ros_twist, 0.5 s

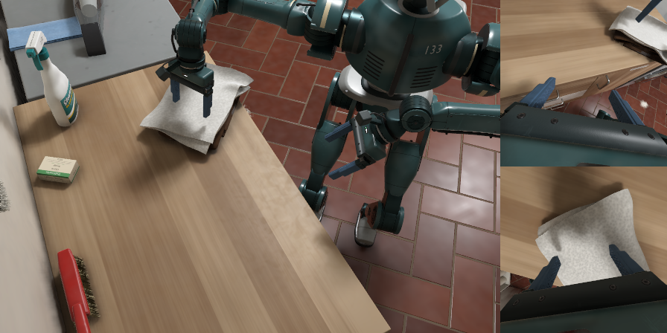R 354 -495 93, 14 -3 -99, -25 -97 -1, 92. L 422 -101 125, 21 -67 -71, -95 -31 0, 101. Camera 1099 -91 940, -57 -18 -80, -32 95 2

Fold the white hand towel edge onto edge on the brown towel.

right_twist: {linear: {x: 0.008, y: -0.007, z: -0.002}, angular: {x: 0.00, y: 0.00, z: 0.16}}
right_gripper: {position: 0.091}
left_twist: {linear: {x: 0.000, y: 0.000, z: 0.000}, angular: {x: 0.00, y: 0.00, z: 0.00}}
left_gripper: {position: 0.101}
